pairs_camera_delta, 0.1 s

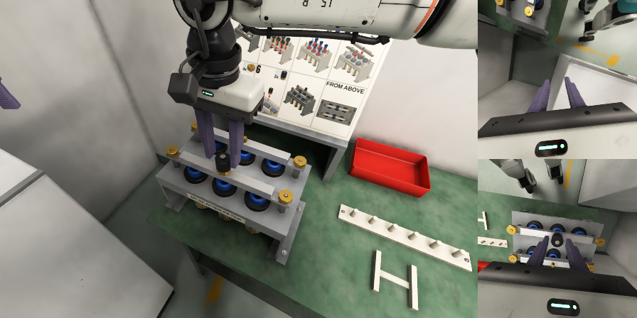R -31 -7 423, 0 65 76, -89 -34 29, 44. L -374 -74 333, 0 65 76, 0 76 -65, 38. Base. Head 3 49. Camera 592, 0 -65 -76

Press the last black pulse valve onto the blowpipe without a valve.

R: position x=+0 y=+0 z=+0 | L: position x=+0 y=+0 z=+0 | base forward=+0 left=+0 turn_left=+0.0 | head pan=+0.2 tilt=+0.1
